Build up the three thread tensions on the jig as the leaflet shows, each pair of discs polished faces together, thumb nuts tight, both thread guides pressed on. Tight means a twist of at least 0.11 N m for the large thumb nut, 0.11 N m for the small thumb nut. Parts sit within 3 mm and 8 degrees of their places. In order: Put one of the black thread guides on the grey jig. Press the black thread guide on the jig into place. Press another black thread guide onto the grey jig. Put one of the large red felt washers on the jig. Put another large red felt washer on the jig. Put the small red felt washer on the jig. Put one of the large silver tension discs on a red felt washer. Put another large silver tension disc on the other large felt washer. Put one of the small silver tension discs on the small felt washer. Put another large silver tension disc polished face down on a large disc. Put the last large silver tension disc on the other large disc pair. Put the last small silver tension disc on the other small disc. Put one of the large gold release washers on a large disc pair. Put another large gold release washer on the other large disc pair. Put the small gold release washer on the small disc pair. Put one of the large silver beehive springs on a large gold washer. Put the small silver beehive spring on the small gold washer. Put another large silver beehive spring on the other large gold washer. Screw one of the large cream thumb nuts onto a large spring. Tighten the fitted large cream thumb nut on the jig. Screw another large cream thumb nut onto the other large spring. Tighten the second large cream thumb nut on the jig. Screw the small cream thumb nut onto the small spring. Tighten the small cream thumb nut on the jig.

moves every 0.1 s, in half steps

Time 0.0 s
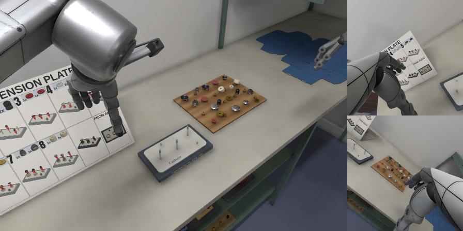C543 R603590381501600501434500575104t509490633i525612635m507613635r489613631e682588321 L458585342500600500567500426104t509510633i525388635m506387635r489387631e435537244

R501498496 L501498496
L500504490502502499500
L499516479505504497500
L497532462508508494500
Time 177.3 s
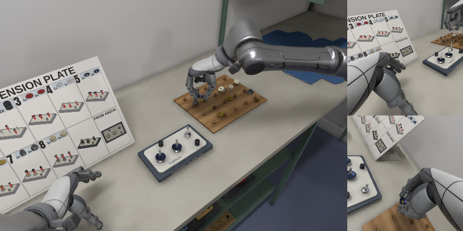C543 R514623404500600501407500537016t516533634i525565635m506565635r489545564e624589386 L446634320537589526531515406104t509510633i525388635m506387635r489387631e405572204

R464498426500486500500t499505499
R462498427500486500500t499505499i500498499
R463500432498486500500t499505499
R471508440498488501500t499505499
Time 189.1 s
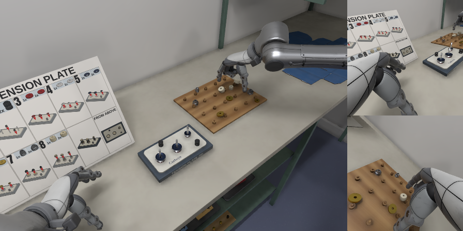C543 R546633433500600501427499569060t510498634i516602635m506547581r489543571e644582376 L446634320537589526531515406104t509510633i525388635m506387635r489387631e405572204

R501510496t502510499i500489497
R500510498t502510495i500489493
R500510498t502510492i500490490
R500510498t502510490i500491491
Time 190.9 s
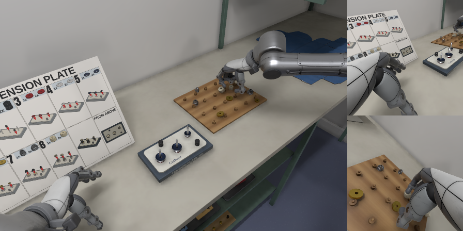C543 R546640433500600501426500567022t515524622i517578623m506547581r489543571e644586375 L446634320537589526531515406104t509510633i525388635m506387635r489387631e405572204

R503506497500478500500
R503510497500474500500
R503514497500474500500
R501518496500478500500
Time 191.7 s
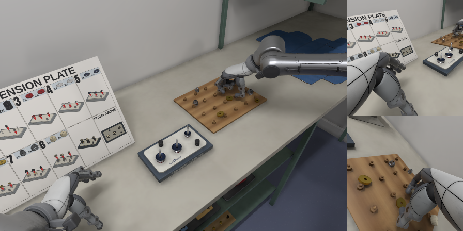C543 R546646433500600501413500549022t515524622i517578623m506547581r489543571e644586376 L446634320537589526531515406104t509510633i525388635m506387635r489387631e405572204

R500514498
R500510498
R501506496
R501504496
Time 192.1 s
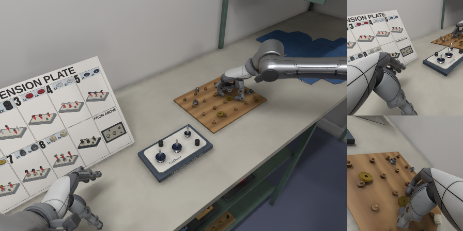C543 R546649433501600501413500549022t515524622i517578623m506547581r489543571e643588375 L446634320537589526531515406104t509510633i525388635m506387635r489387631e405572204

R500502498
R500500498
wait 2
R500498498
Rt500502500i500499501
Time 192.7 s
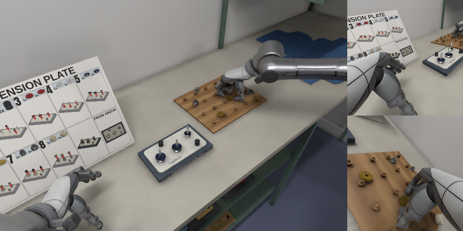C543 R546650433500600501413500549022t515524622i517578623m506547581r489543571e643588375 L446634320537589526531515406104t509510633i525388635m506387635r489387631e405572204

Rt501505500i500496501
hold
Rt501505500i501494500
Rt501505500i501494500
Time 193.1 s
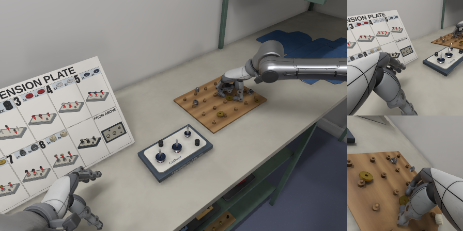C543 R546650433500600501413500549016t516528622i517574624m506547580r489543571e643589375 L446634320537589526531515406104t509510633i525388635m506387635r489387631e405572204

Rt501505500i501494500
Rt501505500i501494500
Rt500501500i500499500
Rt500503499i500496498m500500499
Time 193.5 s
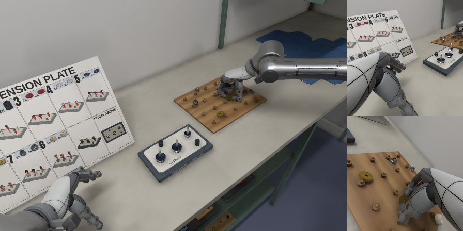C543 R546650433500600501413500549010t517532623i518570625m506547580r489543571e643588375 L446634320537589526531515406104t509510633i525388635m506387635r489387631e405572204

Rt500505498i500495497m500500496r500500497
Rt500505498
Rt501506498i501495498m500500496r500500497
Rt500505499m500500497r500500497
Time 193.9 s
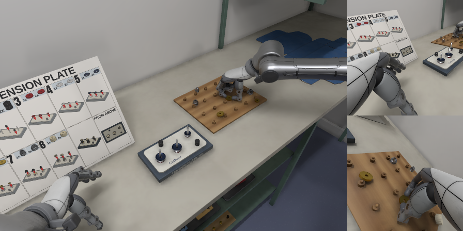C543 R546650433500600501413500549009t517533622i518569623m507547576r489543568e643588375 L446634320537589526531515406104t509510633i525388635m506387635r489387631e405572204

Rt500505499m500500497r500500497
Rt500505499m500500497r500500497
Rt500505499m500500497r500501497
R500494498
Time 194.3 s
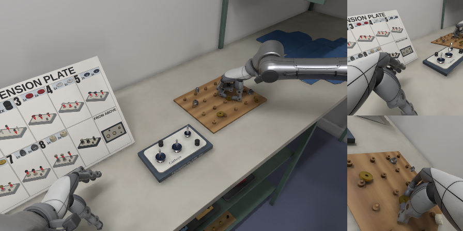C543 R546650433501600501413500549009t517533622i518569623m507547572r489544564e643588375 L446634320537589526531515406104t509510633i525388635m506387635r489387631e405572204

R500488498t500505499m500501498r500501498
R500480498
R499478498t500505499m500501498r500501499
R499478498
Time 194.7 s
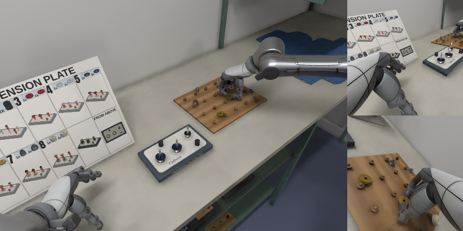C543 R546646433500600501413500549009t517533622i518569623m507548570r489545562e644587375 L446634320537589526531515406104t509510633i525388635m506387635r489387631e405572204

R500480498
R502486499
hold
R501496496
hold
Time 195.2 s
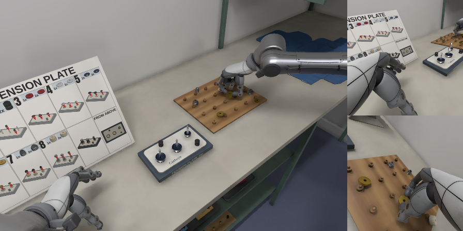C543 R546644433500600501413500549009t517533622i518569623m507548569r489545562e644585376 L446634320537589526531515406104t509510633i525388635m506387635r489387631e405572204

hold
R500490498
R500480498
R499468496
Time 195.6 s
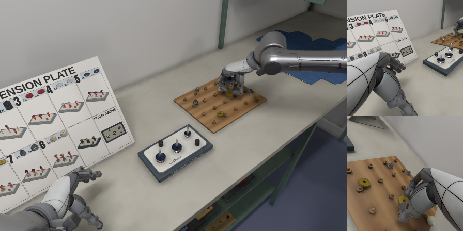C543 R546642433500600501413500549009t517533622i518569623m507548569r489545562e644584376 L446634320537589526531515406104t509510633i525388635m506387635r489387631e405572204

R497460493500498500500
R495460488498498501500
R490466483493496503500
R485476478489494504500
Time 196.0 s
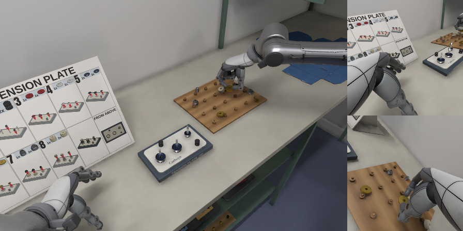C543 R544636431500600499412500548009t517533622i518569623m507548569r489545562e644580376 L446634320537589526531515406104t509510633i525388635m506387635r489387631e405572204

R483480475486492505500
R482482471484490507500
R481484469484490508500
R480484471484490508500
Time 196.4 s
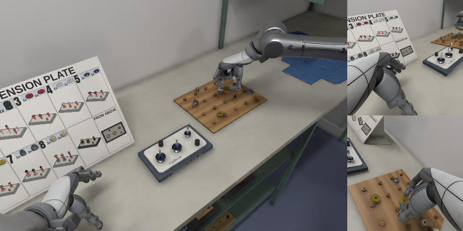C543 R540632424495599487409501541009t517533622i518569623m507548569r489545562e643580377 L446634320537589526531515406104t509510633i525388635m506387635r489387631e405572204

R480484473484490507500
R482484473485492505500
R483486475486494505500
R486488480491494504500
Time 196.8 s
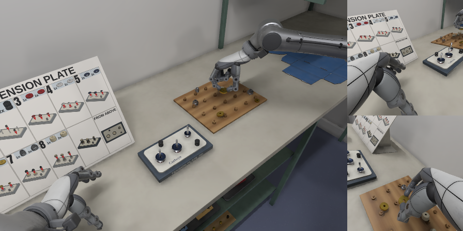C543 R536629419492597477407501536009t517533622i518569623m507548569r489545562e640581378 L446634320537589526531515406104t509510633i525388635m506387635r489387631e405572204

R492490484493496503500
R496494491496498501500
R499496496
hold
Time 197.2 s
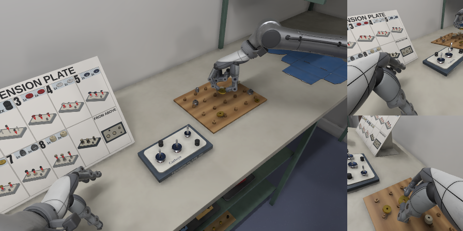C543 R535629418492596475406501535009t517533622i518569623m507548569r489545562e640582379 L446634320537589526531515406104t509510633i525388635m506387635r489387631e405572204

Rt500505498i501496499
R501498496
R493498488
R482498479500498500500
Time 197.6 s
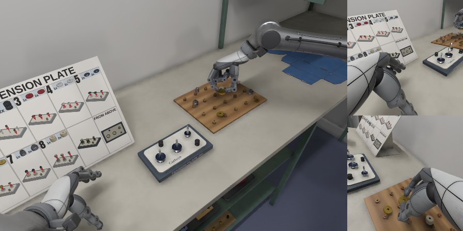C543 R534629416492596474406501535009t517534622i519569624m507548569r489545562e639582379 L446634320537589526531515406104t509510633i525388635m506387635r489387631e405572204

R471498466
R465496457500498500500
R462494454500498502500
R464494454500496502500
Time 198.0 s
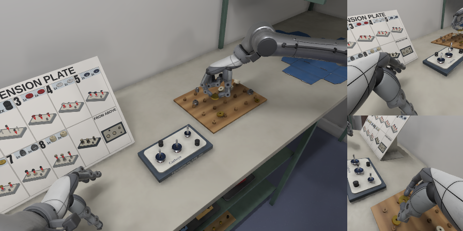C543 R528628410492596474406501533008t517534622i519569624m507548569r489545562e637584380 L446634320537589526531515406104t509510633i525388635m506387635r489387631e405572204

R466496453
R466496453500498500500
R464496454500498500500
R463496456
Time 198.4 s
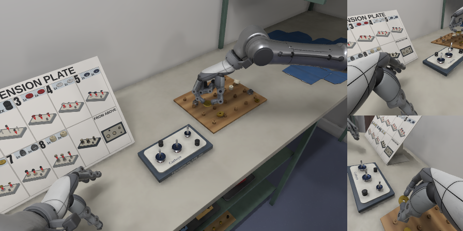C543 R519628399493596474405502531008t517534622i519569624m507548569r489545562e633587382 L446634320537589526531515406104t509510633i525388635m506387635r489387631e405572204

R463496458498496501500
R461496458
R461496458
R461494458500498500500
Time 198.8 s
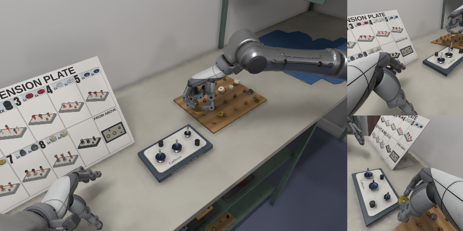C543 R511627391493596473405502530008t517534622i519569624m507548569r489545562e627591384 L446634320537589526531515406104t509510633i525388635m506387635r489387631e405572204

R460494453500496500500
R460492453
R460494452500498500500
R459496449
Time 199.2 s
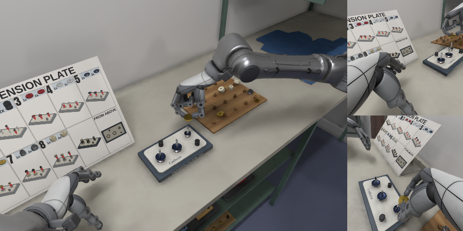C543 R502626382494596472404502528008t517534622i519569624m507548569r489545562e619594387 L446634320537589526531515406104t509510633i525388635m506387635r489387631e405572204

R460494452500496502500
R462494452
R462496454500496500500
R462498454
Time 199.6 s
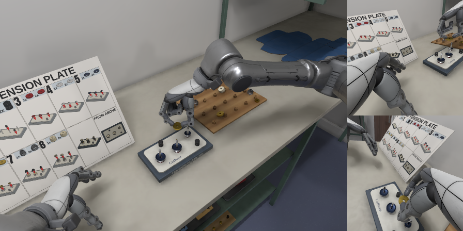C543 R494626372495596472403502525008t517534622i519569624m507548569r489545562e609599388 L446634320537589526531515406104t509510633i525388635m506387635r489387631e405572204

R462496454
R464498454500498502500
R464498454500496502500
R465500457498496500500
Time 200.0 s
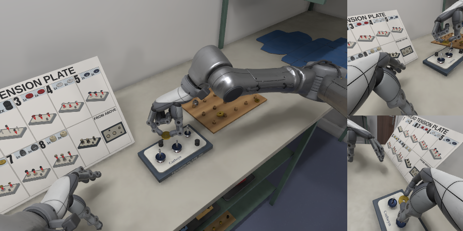C543 R486626363495596472403502524008t517534622i519569624m507548569r489545562e599602389 L445634320537589526531515406104t509510633i525388635m506387635r489387631e405572204

R468502462
R474506469
R486512480
R497516493
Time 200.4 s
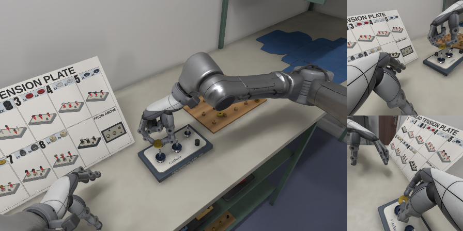C543 R481628358496596471403502523008t517534622i519569624m507548569r489545562e591605389 L445634320537589526531515406104t509510633i525388635m506387635r489387631e405572204

R502516499
R504514501
R502510500
R502508500
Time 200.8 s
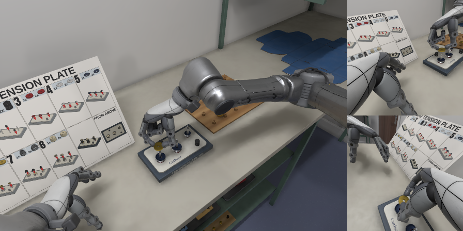C543 R481631358495596471403502523008t517534622i519569624m507548569r489545562e592607388 L445634320537589526531515406104t509510633i525388635m506387635r489387631e405572204

R502508499
R502508499
hold
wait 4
R504498501
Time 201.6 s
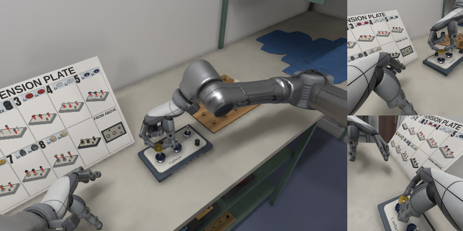C543 R481632358495596471403502523008t517534622i519569624m507548569r489545562e592608387 L445634320537589526531515406104t509510633i525388635m506387635r489387631e405572204

hold
hold
hold
R502500499
R504502499
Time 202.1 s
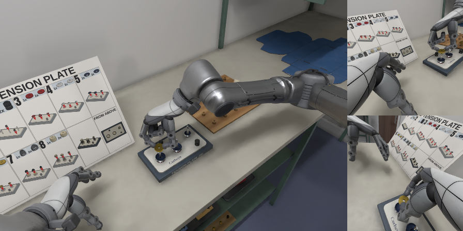C543 R481632358495596471403502523008t517534622i519569624m507548569r489545562e593608387 L445634320537589526531515406104t509510633i525388635m506387635r489387631e405572204

R504504499
R502506499
R500508498
R500508498
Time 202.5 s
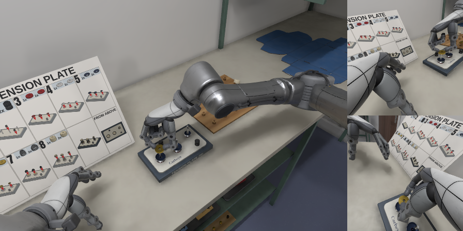C543 R481634358495596471403502523008t517534622i519569624m507548569r489545562e593609387 L445634320537589526531515406104t509510633i525388635m506387635r489387631e405572204

R500506500
R500504500
R502502499
R503502497
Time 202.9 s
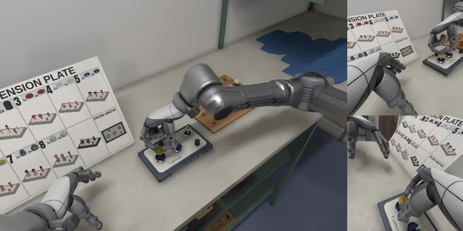C543 R481635358495596471403502523008t517534622i519569624m507548569r489545562e593610387 L445634320537589526531515406104t509510633i525388635m506387635r489387631e405572204

hold
hold
hold
R502502500
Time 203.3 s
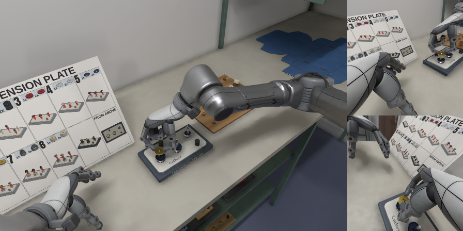C543 R481636358495596471403502523008t517534622i519569624m507548569r489545562e593610387 L445634320537589526531515406104t509510633i525388635m506387635r489387631e405572204

R502506500
R502512500
R502516500
R502516500
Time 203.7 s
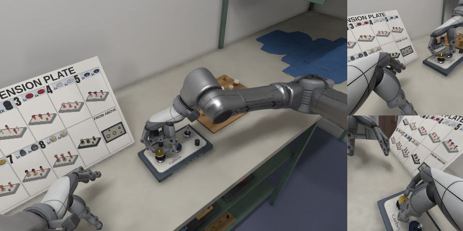C543 R481638358495596471403502523008t517534622i519569624m507548569r489545562e594611386 L445634320537589526531515406104t509510633i525388635m506387635r489387631e405572204

R502516500i500494498
R502512500
R502510500
hold
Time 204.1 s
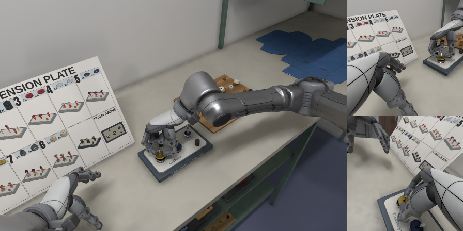C543 R481641358495596471403502523009t517533622i518569624m507548569r489545562e594613385 L445634320537589526531515406104t509510633i525388635m506387635r489387631e405572204

hold
hold
Rt500503499i500498499
Rt500501500i500501500
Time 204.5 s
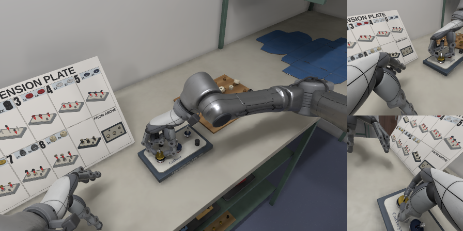C543 R481641358495596471403502523009t517533622i518569624m507548569r489545562e594613385 L445634320538589526531515406104t509510633i525388635m506387635r489387631e405572204

Rt500499500
Ri500501500
Rt500498500i500502500m500500501
Rt499495500i499505500m500499505r500499504
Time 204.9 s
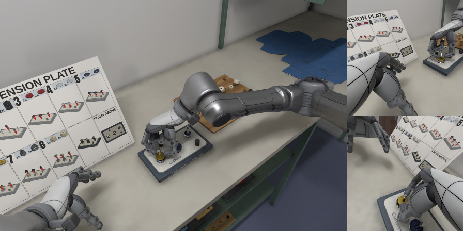C543 R481641358495596471403502523010t517533622i518570624m507548569r489545562e594613385 L445634320537589526531515406104t509510633i525388635m506387635r489387631e405572204

Rt499492500i499507500m500499508r500499506
Rm500499508r500498507
Rr500499505
Rm500500503
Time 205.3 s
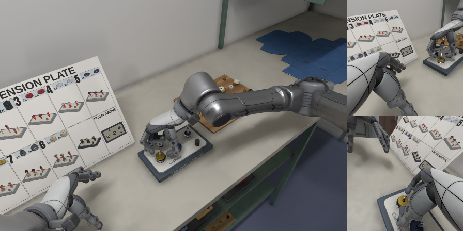C543 R481641358495596471403502523021t515525622i517577624m507547579r489543570e594613385 L445634320537589526531515406104t509510633i525388635m506387635r489387631e405572204

Rr500500502
hold
Rm500500501
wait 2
R502482499
R502462499
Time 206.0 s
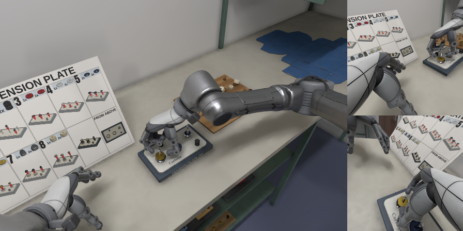C543 R481639358495596471403502523021t515525622i517577624m507547580r489543571e594613385 L445634320537589526531515406104t509510633i525388635m506387635r489387631e405572204

R504440499
R508428502
R518436512500506498500
R526454521501512496500
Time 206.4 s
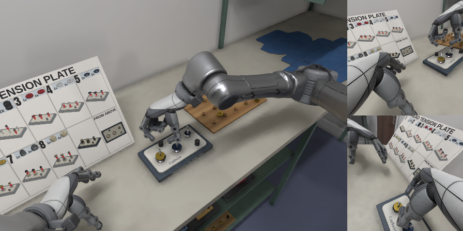C543 R484627360495596472403503526021t515525622i517577624m507547580r489543571e594605389 L445634320538589526531515406104t509510633i525388635m506387635r489387631e405572204

R529476525503520495500
R525488526504526493500
R528496527502530492500
R531498532504530493500e520484503
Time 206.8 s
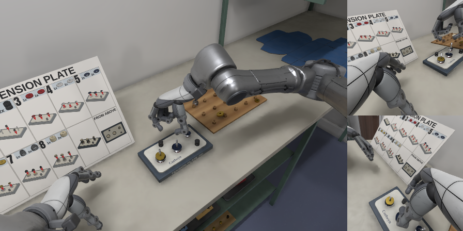C543 R489624366494596474410506544021t515525622i517577624m507547580r489543571e598601389 L445634320538589526531515406104t509510633i525388635m506387635r489387631e405572204

R537500535504530491500
R536500537504530491500
R536498537504532491500
R535498535504530491500
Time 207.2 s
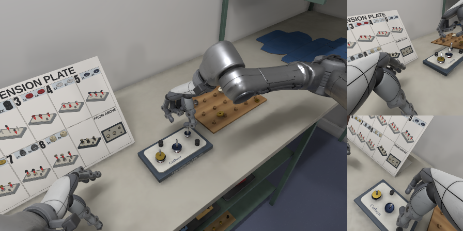C543 R497625374495597478423510563021t515525622i517577624m507547580r489543571e603598390 L445634320537589526531515406104t509510633i525388635m506387635r489387631e405572204

R535500533504530491500
R538502532504530493500
R537500533504530493500
R537498535504530491500
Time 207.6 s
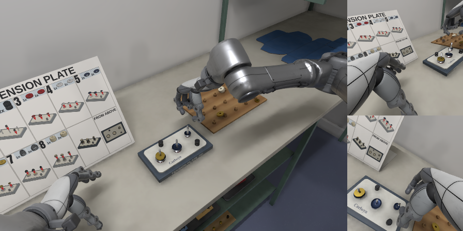C543 R504625382495598481439512578021t515525622i517577624m507547580r489543571e607596389 L446634320537589526531515406104t509510633i525388635m506387635r489387631e405572204

R535498535504530491500
R535498535504530491500
R537496535504530491500
R537496535504530491500
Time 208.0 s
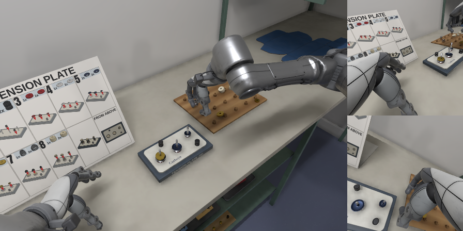C543 R511625389498599484458514590021t515525622i517577624m507547580r489543571e610594390 L445634320537589526531515406104t509510633i525388635m506387635r489387631e405572204

R537498535504530491500
R537500535504530491500
R537498533504530491500e504486501
R535498533504530493500e505472503
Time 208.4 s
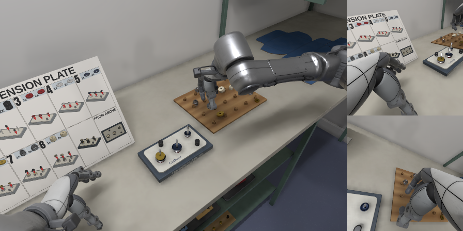C543 R519625397501599487480513597021t515525622i517577624m507547580r489543571e612591389 L445634320537589526531515406104t509510633i525388635m506387635r489387631e405572204

R535496533504532493500e505460505
R535496535502532490500e503456507
R534496537502530490500e501454506
R532498536504530491500e499458506
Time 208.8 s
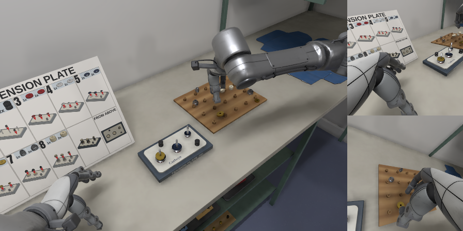C543 R526625405504599488502512599021t515525622i517577624m507547580r489543571e614582390 L446634320537589526531515406104t509510633i525388635m506387635r489387631e405572204

R530500530504530491500e497464505
R526504522504528493500e488470505
R524520520503522495500e493480503
R524534518503514497500
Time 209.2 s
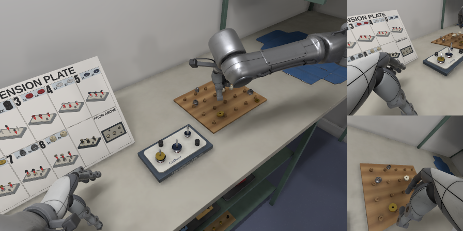C543 R531627410506599489520509598021t515525622i517577624m507547580r489543571e614576391 L445634320537589526531515406104t509510633i525388635m506387635r489387631e405572204

R519550508
R513558497
R505548495
R501534494500500500500
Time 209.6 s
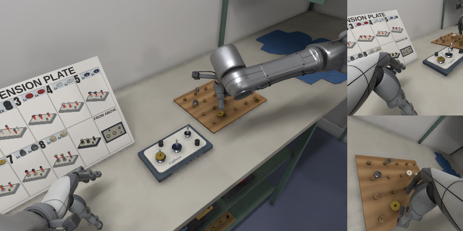C543 R534638411507599489522509597021t515525622i517577624m507547580r489543571e615580390 L446634320537589526531515406104t509510633i525388635m506387635r489387631e405572204

R501522494
R501514494
R501510496
R501508496
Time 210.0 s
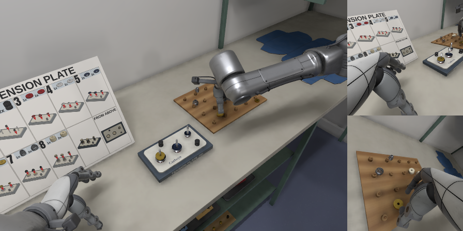C543 R534641410507599489522509597021t515525622i517577624m507547580r489543571e615582390 L446634320537589526531515406104t509510633i525388635m506387635r489387631e405571204

R503506497
R501504496
R500502498
hold
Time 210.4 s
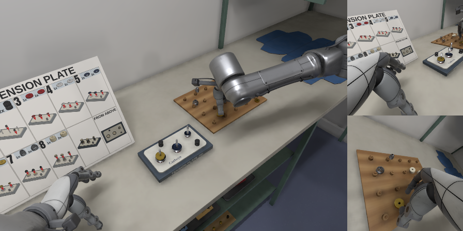C543 R534642410507599489522509597021t515525622i517577624m507547580r489543571e615583390 L446634320537589526531515406104t509510633i525388635m506387635r489387631e405571204

hold
hold
R501504496
R501510496
R501516494e491506502
